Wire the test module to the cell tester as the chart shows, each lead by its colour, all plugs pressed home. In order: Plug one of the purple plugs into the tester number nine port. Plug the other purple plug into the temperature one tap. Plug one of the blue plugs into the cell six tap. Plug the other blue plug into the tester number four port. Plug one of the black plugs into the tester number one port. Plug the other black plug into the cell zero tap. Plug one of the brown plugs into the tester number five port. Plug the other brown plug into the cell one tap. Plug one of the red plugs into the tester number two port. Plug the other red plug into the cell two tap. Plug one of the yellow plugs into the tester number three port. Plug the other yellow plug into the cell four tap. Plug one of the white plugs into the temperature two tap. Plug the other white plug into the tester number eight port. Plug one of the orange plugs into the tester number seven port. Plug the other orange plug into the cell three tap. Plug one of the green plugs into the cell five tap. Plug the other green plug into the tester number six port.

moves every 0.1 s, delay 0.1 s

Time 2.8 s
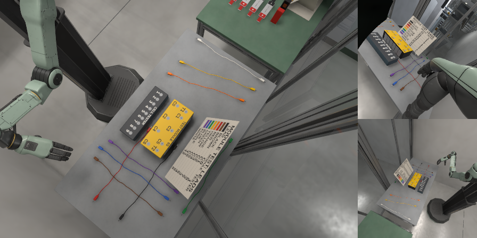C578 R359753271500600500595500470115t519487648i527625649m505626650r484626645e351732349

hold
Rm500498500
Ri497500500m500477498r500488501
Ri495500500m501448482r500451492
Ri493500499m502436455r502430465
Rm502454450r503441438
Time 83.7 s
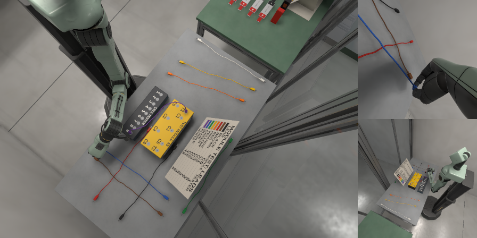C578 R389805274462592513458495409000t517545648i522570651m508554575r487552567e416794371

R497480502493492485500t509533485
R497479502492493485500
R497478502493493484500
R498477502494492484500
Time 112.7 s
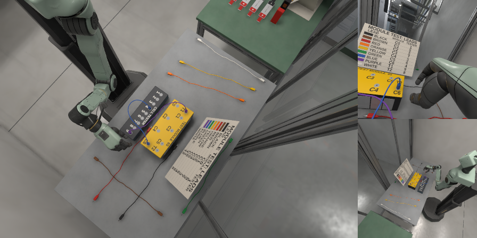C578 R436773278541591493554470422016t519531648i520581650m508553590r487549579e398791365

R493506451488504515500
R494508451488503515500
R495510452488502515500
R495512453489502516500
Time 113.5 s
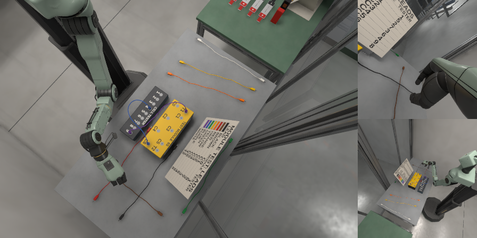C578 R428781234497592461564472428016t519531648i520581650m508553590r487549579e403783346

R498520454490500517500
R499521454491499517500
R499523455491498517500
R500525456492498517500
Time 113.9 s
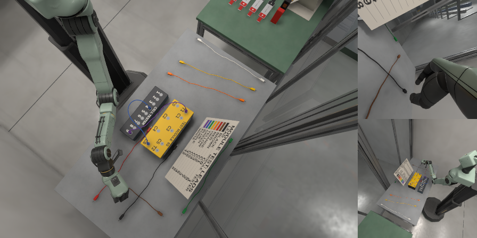C578 R426790209473581448571481433016t519531648i520581650m508553590r487549579e408776335

R500526461493498515500
R500525466493498513500
R501526471494498512500
R502527476496498510500
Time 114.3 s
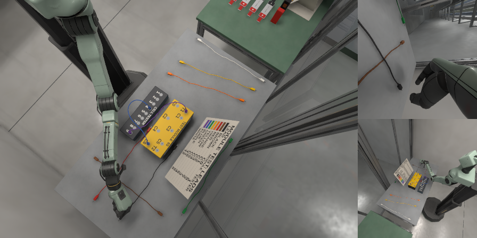C578 R425799193459570441576490435016t519531648i520581650m508553590r487549579e410771329

R502527480497498508500
R501523488497498505500
R501517496
R501510501
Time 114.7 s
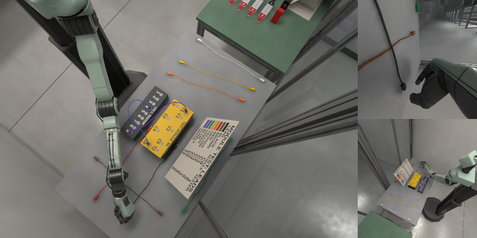C578 R425811184452561437578496437016t519531648i520581650m508553590r487549579e412764321

hold
hold
hold
hold
hold
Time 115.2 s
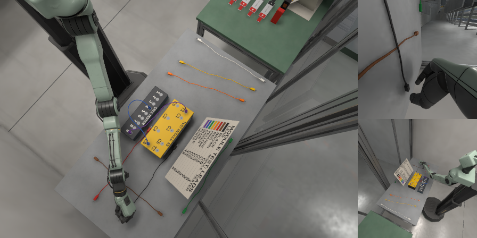C578 R425812184453561436578496438016t519531648i520581650m508553590r487549579e412764321

R499504501501498500500
R499508502501496500500
R498510501500497499500
R499512501500498499500
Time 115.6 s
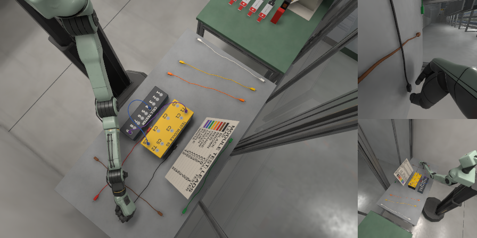C578 R425815184455561435580496440016t519531648i520581650m508553590r487549579e411764321

R500511501
R500509500500499500500
R500505500
hold
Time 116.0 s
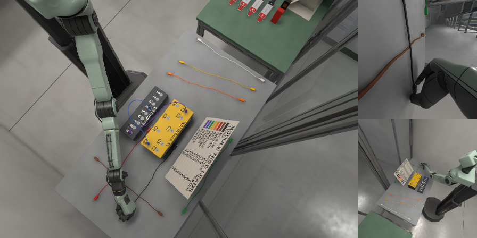C578 R424819184456562434581496442016t519531648i520581650m508553590r487549579e411763320

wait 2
Rt501503500i500498500
Rt501504500i500496500
hold
Rt501504500i500496500
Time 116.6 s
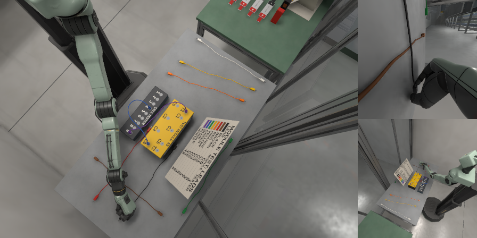C578 R424819185456562434581496442013t518534648i520578650m508553590r487549579e411763320

Ri500496500
Rt501503500i500496500
Rt501503500i500496500
Rt501504500i500496500
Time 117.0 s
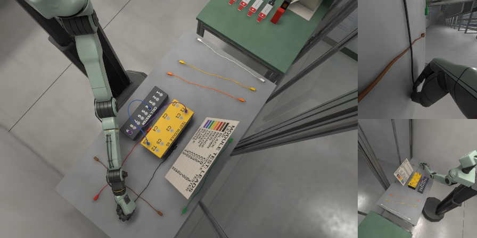C578 R424819185456562434581496442007t518537648i521574650m508553590r487549579e411763320

Ri501495500
Rt501504500i501495500
Rt501504500i501494500
Rt501505499i501493498
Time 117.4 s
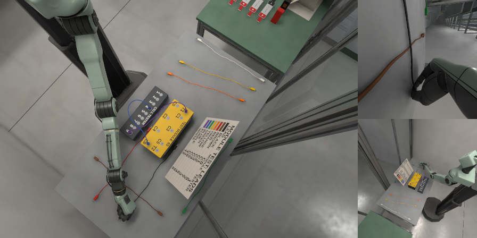C578 R425819185457562434581495442003t519540649i521571651m508553590r487549579e411763321

Rt502518494i503480492m500500497r500500497
Rt504531487i506469484m500500496
Rt505534485i507466483r500500496
Rt505535485i507466483m500500496r500500497
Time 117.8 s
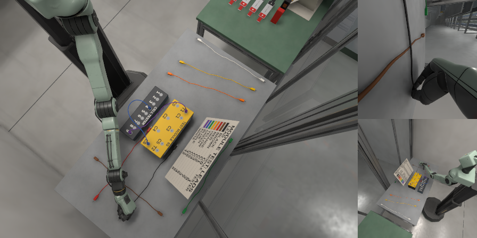C578 R425819185457562434581495442000t519542648i522568650m508553586r487549577e411763321

Rm500500496r500500497
Rr500500497
Rm500500496r500501497
hold
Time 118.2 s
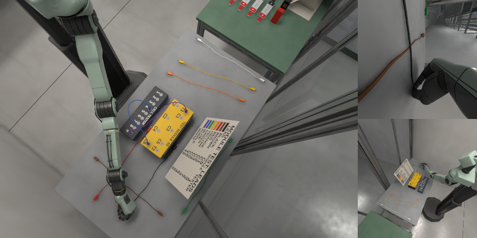C578 R425819185457562434581495442000t517542648i522568650m508553582r487549573e411763321

R500496500501500500500t507534485m500500496r500501497
R500487500502500499500
R504478505503501497500t506528489i505472487m500500497r500501497
R511473513505502495500t506521492i504478491m500500497r500501497
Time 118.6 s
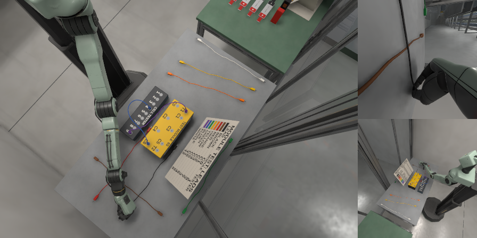C578 R425815185457563436581496442000t517542648i522568650m508553578r487550569e411765322

R518473522507502493500t506518494i503481493m500501497
R524477529510503490500t506522492i503478491r500501499
R529482535512503488500t505526490i504474489
R531484538513503488500t506529488i505470486
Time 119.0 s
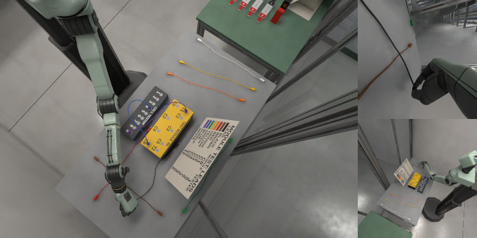C578 R434805196464576446578493438000t519542648i523569650m508554575r487551567e413770328

R531487539513503488500t507532486i505467483m500500501
R531488539512503489500t507534485i506465482
R532489539512503489500i507466483
R532490539512503489500
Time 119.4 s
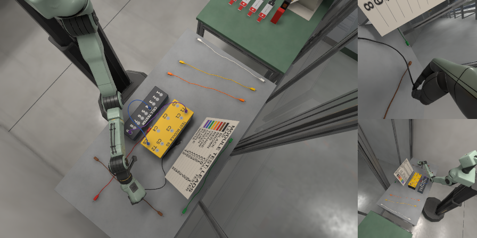C578 R446800212475588460575491434000t518542648i522568650m508554575r487552567e415773333

R532491539511502489500
R532490539511502490500
R532490539511502490500
R532490539510501490500
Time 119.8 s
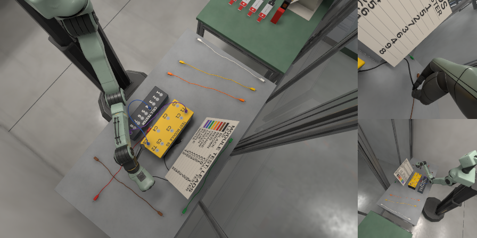C578 R460796231489596475571490430000t518542648i522568650m508554576r487552567e418777338

R532491540510501491500
R532491540510501491500
R532491540509501491500
R532491540509500492500
